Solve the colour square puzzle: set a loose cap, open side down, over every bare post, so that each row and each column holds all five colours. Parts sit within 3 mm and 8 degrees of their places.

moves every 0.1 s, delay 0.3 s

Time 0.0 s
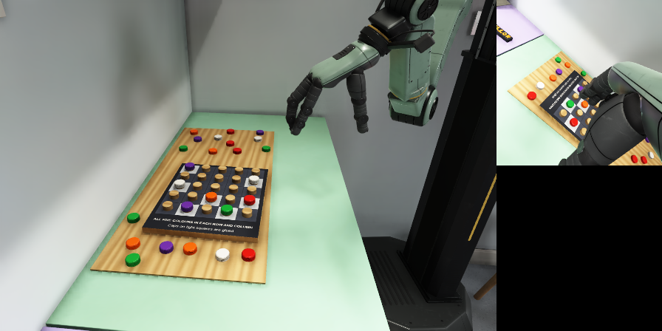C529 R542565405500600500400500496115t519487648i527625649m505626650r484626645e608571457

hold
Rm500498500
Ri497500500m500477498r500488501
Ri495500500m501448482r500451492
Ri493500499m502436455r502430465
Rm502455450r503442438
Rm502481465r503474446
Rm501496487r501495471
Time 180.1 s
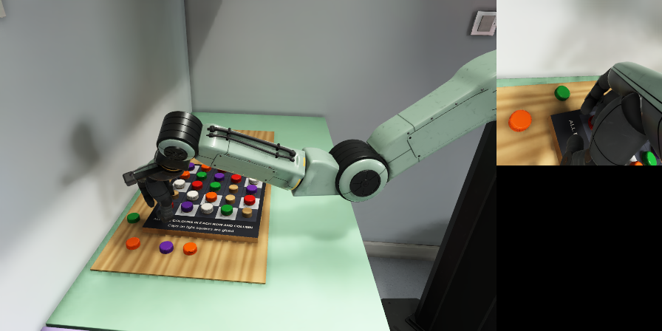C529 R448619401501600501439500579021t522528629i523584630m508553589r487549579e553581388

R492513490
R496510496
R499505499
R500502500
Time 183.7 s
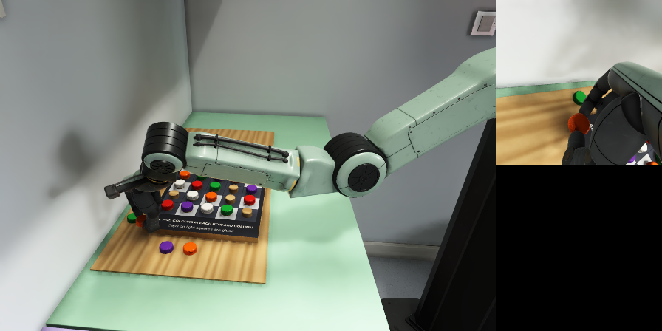C529 R446620396499600501440499580013t522533629i523578630m508553580r487550571e552579386

R540501538
R541501538
R541501538
R540500538
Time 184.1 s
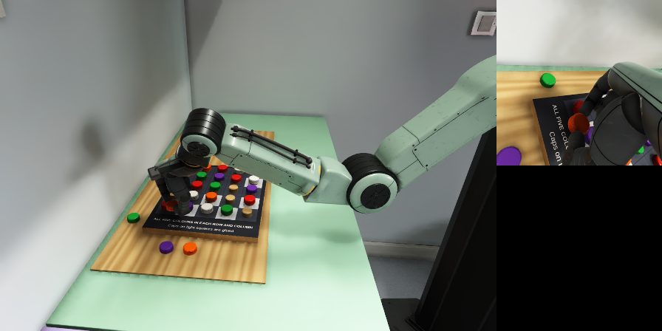C529 R461619409499600500439499579013t522533629i523578630m508553580r487550571e563593393

R536501535
R532502531
R526504525500500499500
R520506519
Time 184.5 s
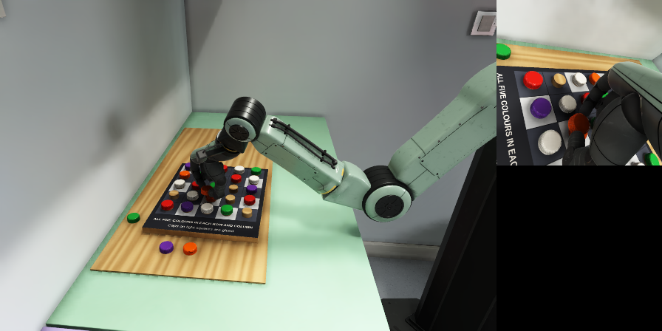C529 R477619424499600500439499579013t522533629i523578630m508553580r487550571e577604400

R513507512
R507506506
R503505503
hold
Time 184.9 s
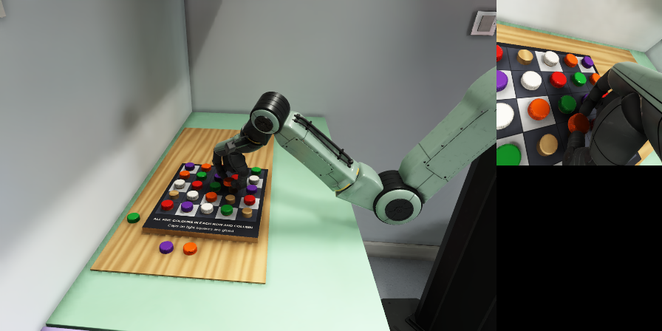C529 R491620437499600500439500579013t522533629i523578630m508553580r487550571e585609405

hold
hold
R500500499
R499501499
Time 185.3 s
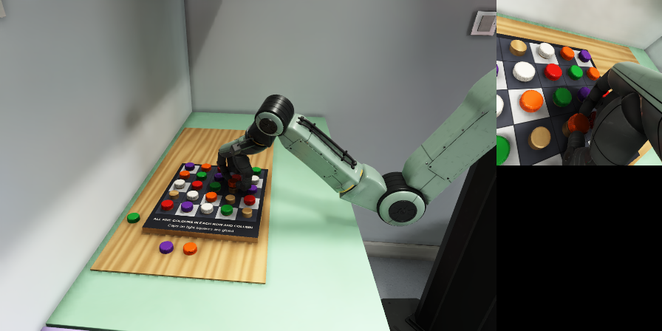C529 R493622439500600500439500579013t522533629i523578630m508553580r487550571e587610405

R499503499
R500504500
R501505500
R501505500
R500506500
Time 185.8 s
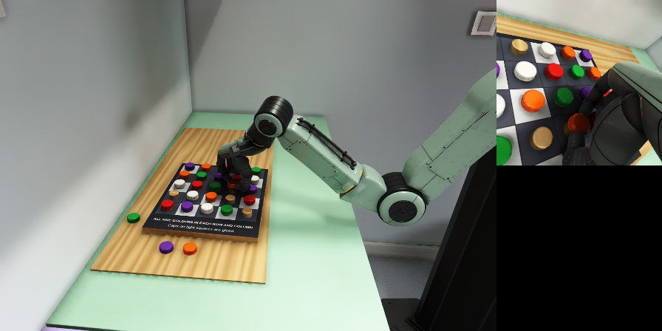C529 R493623438500600500439500579013t522533629i523578630m508553580r487550571e587610405

R500505500
R500503500
hold
hold
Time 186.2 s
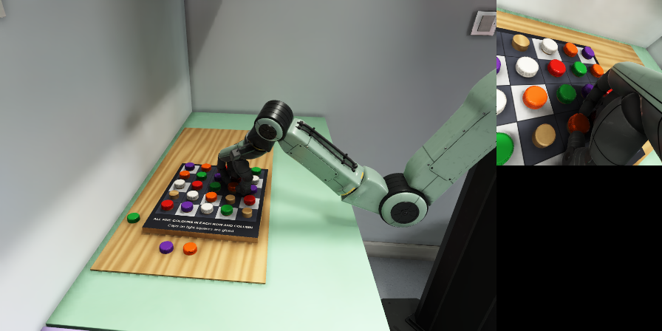C529 R493626439500600500439500579013t522533629i523578630m508553580r487550571e589611405

Rt500501499
Rt500501500i500499500
Rt500499500i500501500
hold
Rt500498500i500501500
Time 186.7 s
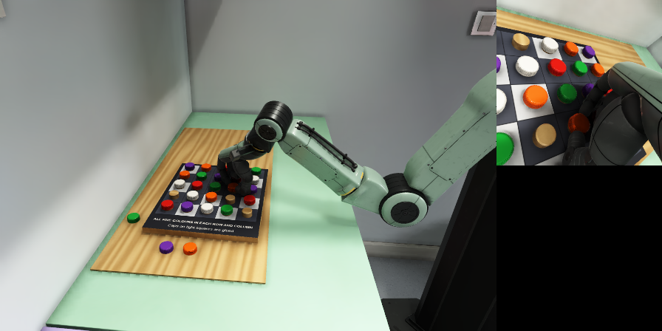C529 R493626439500600500439500579013t522534629i523578630m508553580r487550571e589611405

Ri500501500
Rt500496500i500502499
Rt500495501
Rt500494501i500501500
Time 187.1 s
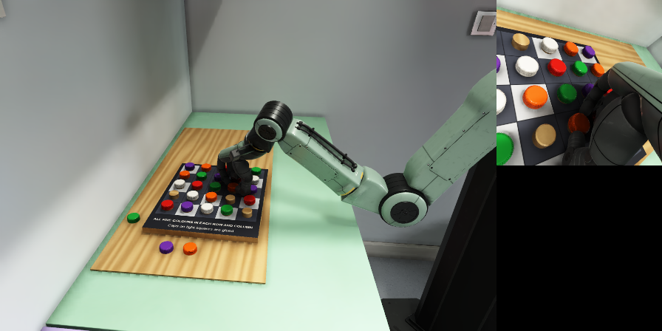C529 R493626439500600500439500579014t522533628i523580630m508553580r487550571e589611405

hold
Rt500494501
R501498498t500494501
R501495498t500493501
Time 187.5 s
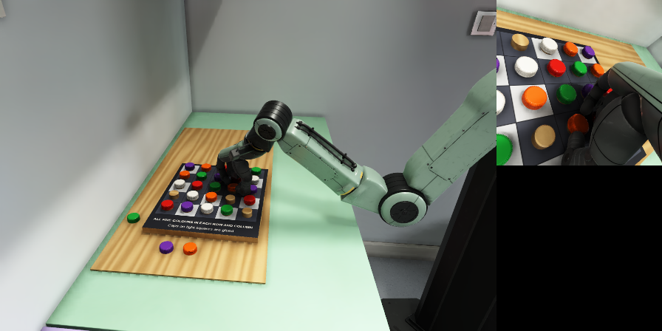C529 R493626439500600500439500579015t522532628i523582630m508553580r487550571e588611405

R501491498
R499488498i500502500m500500501
R493488491500499500500t500501500m500500505r500499504
R487491480500498500500t500502500m500500507r500499506
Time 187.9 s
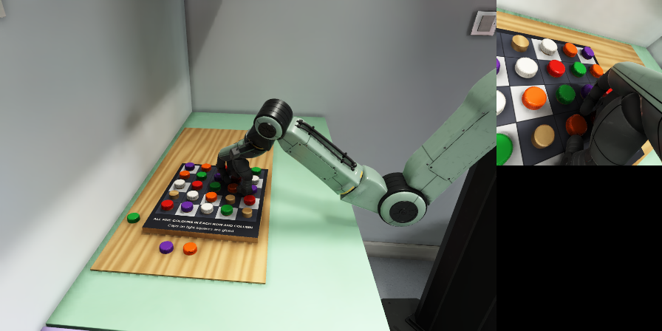C529 R493624438500600500439500579021t522526629i523582630m508553580r487550571e588610405

R480493469500497500500i499501500m500500506r500499506
R475495462500497500500m500500504r500500504
R472497459500496500500t500501500
R472498458500496500500m500500502
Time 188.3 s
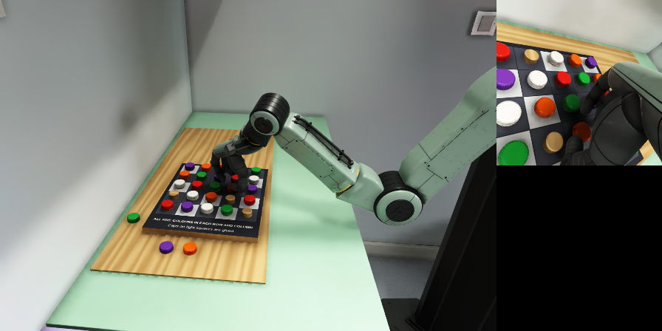C529 R489620432500600500437500578022t522527629i523584630m508553586r487549576e584609404

R472499457500496501500r500500501
R472499457500496501500
R473500458500496501500
R474501460499496501500
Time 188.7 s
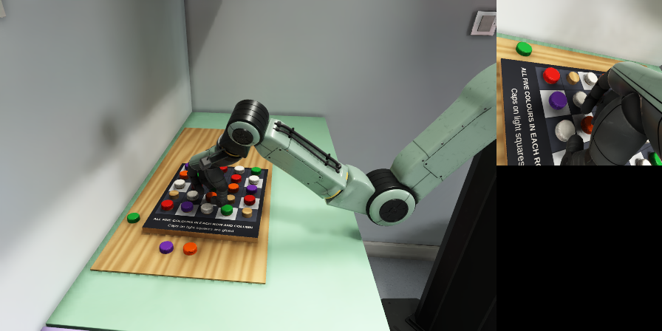C529 R476618414500600500433500574021t522528629i523584630m508552589r487549579e576603397

R477505465499496500500
R480508471500496501500
R486512478500496501500
R491514486499497501500
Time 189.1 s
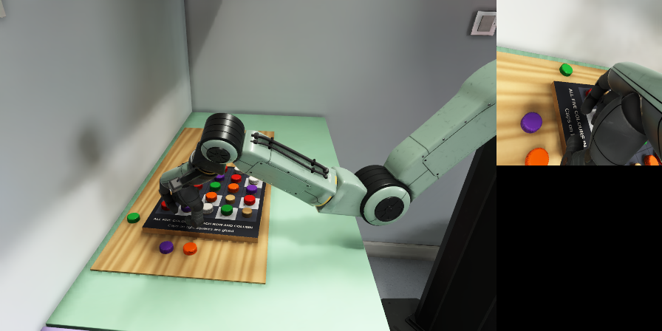C529 R464619396500600500429500570021t522528629i523584630m508553590r487549580e568597389

R495512493499498501500
R498508498
R500505500
hold
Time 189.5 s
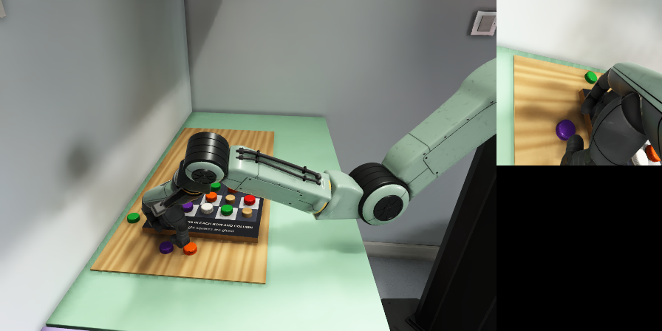C529 R458624387500600500425500566021t522528629i523584630m508553590r487549580e565593385

R500500500
hold
R500500500
R500505500
R499510500
R499512500
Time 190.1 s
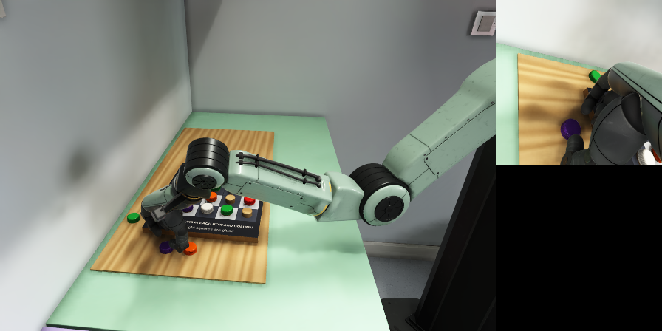C529 R458626387499600500425500566021t522528629i523584630m508553590r487549580e565594385

R500512500t500502500i500499501
R500509500t500505500i501495501
R500505500
R500503500i501495500
